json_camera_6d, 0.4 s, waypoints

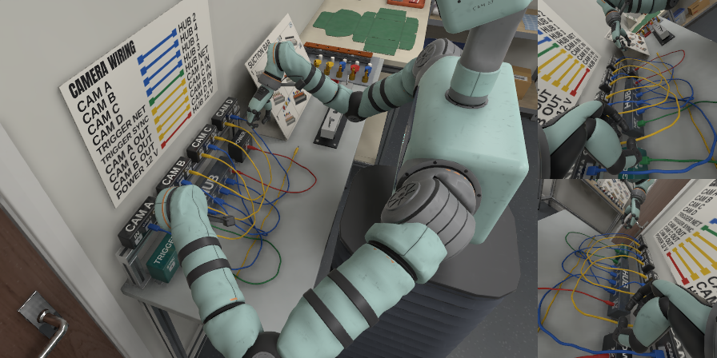R -27 -156 1069, 1 70 71, -75 48 -46, 5, tips 15 26 90, 15 53 92, 6 36 62. L -148 102 822, 2 70 72, 15 71 -69, 6, tips 15 -26 90, 15 -53 92, 5 -36 62. Base. Camera 829, 0 -70 -72
{"right": {"position": [-0.027, -0.156, 1.069], "rotation": [0.662, 0.527, -0.533, -0.749, 0.476, -0.460], "gripper": 0.005, "thumb": [0.015, 0.026, 0.090], "index": [0.015, 0.053, 0.092], "middle": [0.006, 0.036, 0.062]}, "left": {"position": [-0.148, 0.102, 0.822], "rotation": [0.988, -0.122, 0.095, 0.153, 0.708, -0.689], "gripper": 0.006, "thumb": [0.015, -0.026, 0.090], "index": [0.015, -0.053, 0.092], "middle": [0.005, -0.036, 0.062]}, "base": [0.000, 0.000, 0.000]}

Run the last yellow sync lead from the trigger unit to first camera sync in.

{"right": {"position": [0.038, -0.178, 1.103], "rotation": [0.295, 0.680, -0.672, -0.956, 0.213, -0.203], "gripper": 0.006, "thumb": [0.015, 0.026, 0.090], "index": [0.015, 0.053, 0.092], "middle": [0.006, 0.036, 0.062]}, "left": {"position": [-0.120, 0.166, 0.778], "rotation": [0.834, -0.406, 0.374, 0.552, 0.596, -0.583], "gripper": 0.005, "thumb": [0.014, -0.026, 0.090], "index": [0.015, -0.052, 0.092], "middle": [0.005, -0.036, 0.062]}, "base": [0.000, 0.000, 0.000]}
